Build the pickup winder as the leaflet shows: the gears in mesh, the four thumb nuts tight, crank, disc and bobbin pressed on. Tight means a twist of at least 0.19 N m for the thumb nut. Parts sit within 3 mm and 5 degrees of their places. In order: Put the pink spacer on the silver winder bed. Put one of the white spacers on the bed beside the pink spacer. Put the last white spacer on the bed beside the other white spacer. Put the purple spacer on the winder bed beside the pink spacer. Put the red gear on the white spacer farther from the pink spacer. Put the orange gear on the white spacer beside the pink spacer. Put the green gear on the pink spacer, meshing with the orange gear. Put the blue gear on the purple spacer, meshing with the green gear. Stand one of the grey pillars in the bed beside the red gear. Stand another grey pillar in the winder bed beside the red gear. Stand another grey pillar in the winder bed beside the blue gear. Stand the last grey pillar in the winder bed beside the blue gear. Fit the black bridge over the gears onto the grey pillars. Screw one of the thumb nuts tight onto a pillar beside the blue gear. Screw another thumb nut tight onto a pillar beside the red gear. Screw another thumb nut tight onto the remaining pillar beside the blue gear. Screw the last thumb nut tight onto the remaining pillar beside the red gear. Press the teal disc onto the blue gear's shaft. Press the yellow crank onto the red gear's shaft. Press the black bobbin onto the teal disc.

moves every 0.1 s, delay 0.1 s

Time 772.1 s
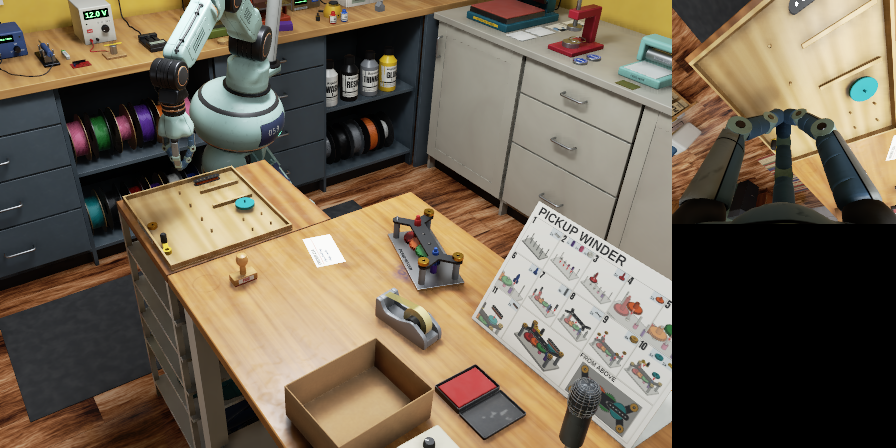C534 R398719642499600498589500454000t500492647i505503648m494503647e423627721

B488474500
B490478500
B492483500
B495489500
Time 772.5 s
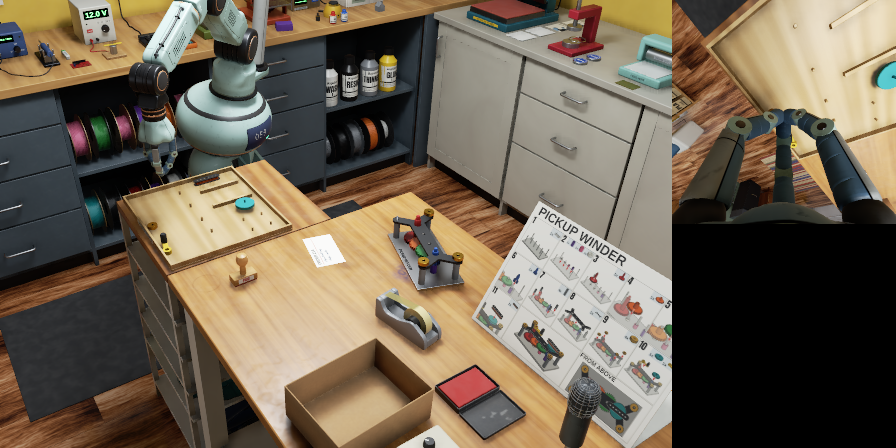C534 R390719636499600498589500454000t500492647i505503648m494503647e416627716

hold
hold
hold
hold
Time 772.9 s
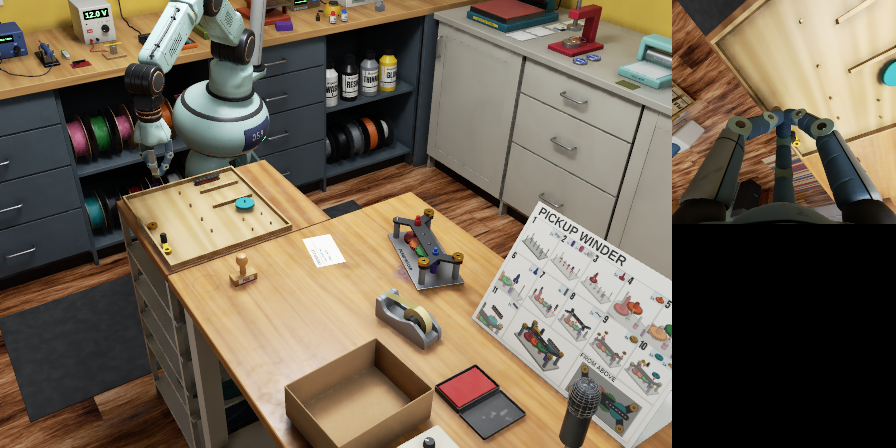C534 R388719635499600498589500454000t500492647i505503648m494503647e413627714

hold
hold
hold
R499506496
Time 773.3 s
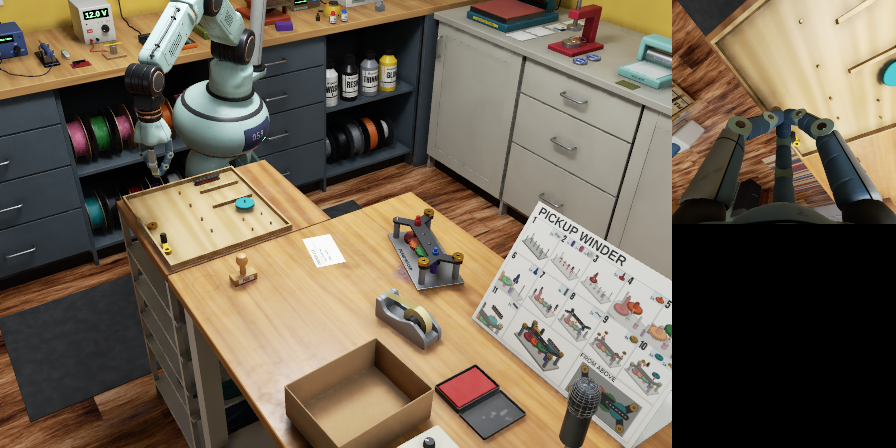C534 R388719635499600498589500454000t500492647i505503648m494503647e413627714

R498514492
R496523486
R495529481501500499500
R494534478
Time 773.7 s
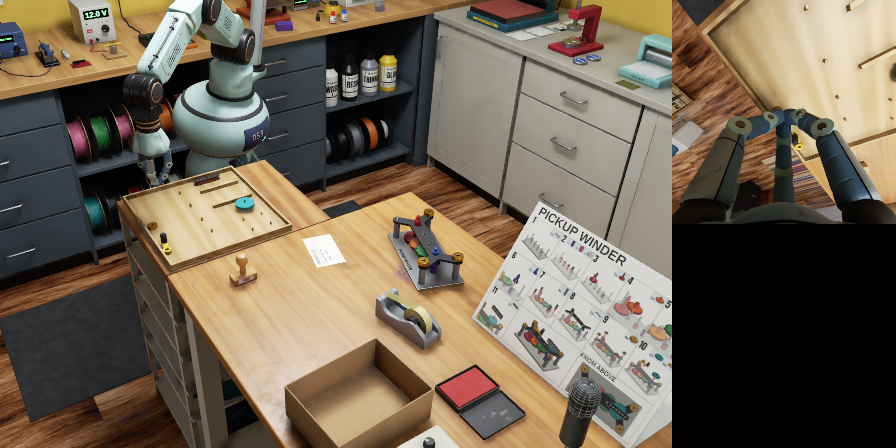C534 R387728630499600499589500454000t500492647i505503648m494503647e411636708

R493535478
R493534479500501500500
R494531481
R496524488
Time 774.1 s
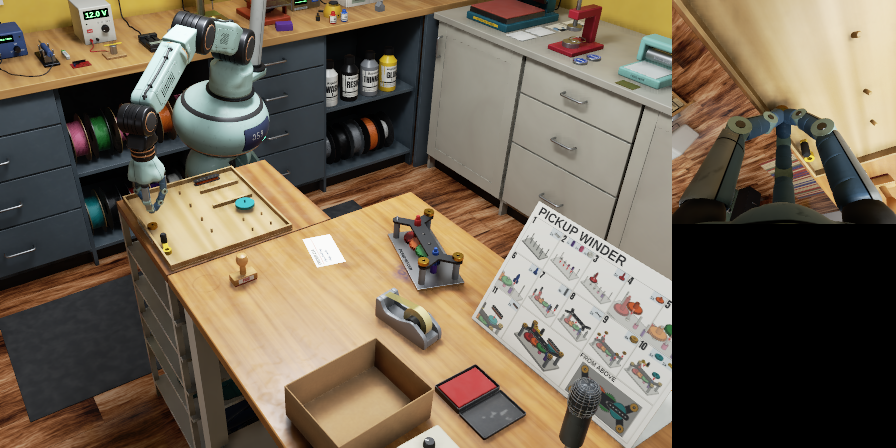C534 R384741622500600501589501453000t500492647i505503648m494503647e408649701

R498515495
R500507499
R500503499
R500502499
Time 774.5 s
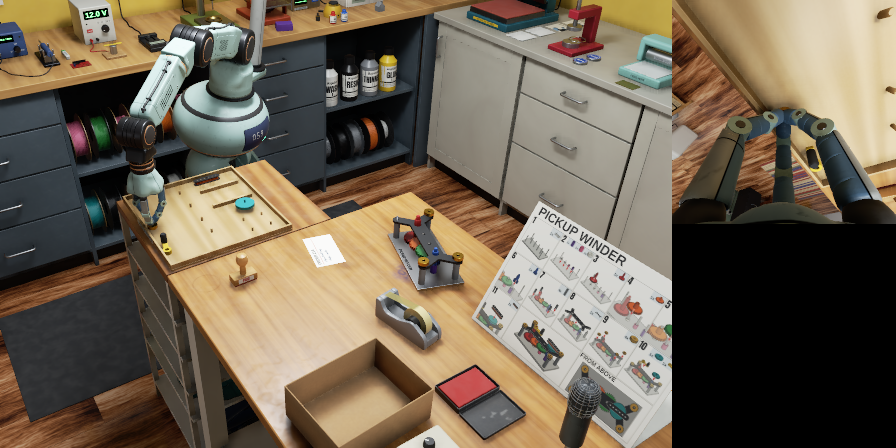C534 R383747619500600500588500453000t500492647i505503648m494503647e406657699

R500503500500500499500
R500505500
R500506500
hold
hold
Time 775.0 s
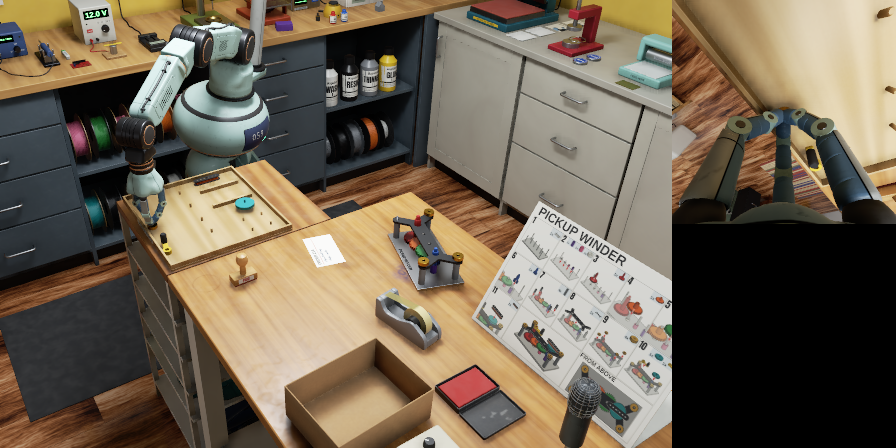C534 R384747619501600500589499454000t500492647i505502647m494502647e406657699

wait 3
R500504500
R500503500
hold
hold
R501502501
R502502502
R504502502
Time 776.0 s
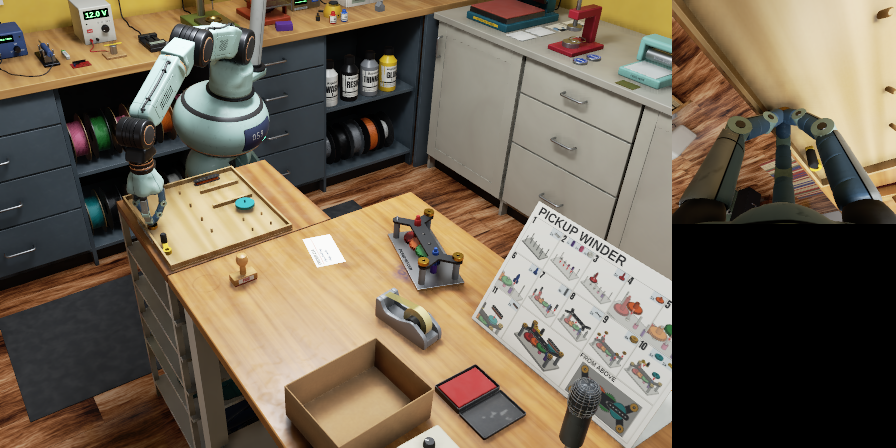C534 R384747620500600500589500453000t500492647i505502647m494502647e406657699

R505502503
R505502503
R506502503
R506502503
